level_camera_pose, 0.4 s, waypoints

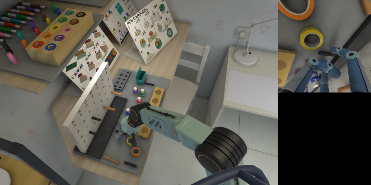R -113 911 468, -37 92 13, -87 -40 30, 38, tips 0 28 99, 23 13 146, -23 13 147. Camera 938, -3 78 62, 100 4 0
R472728367463592513413460530038t500500500i500500500m500500500

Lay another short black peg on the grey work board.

R471722367463592513413460530038t500500503i501499500
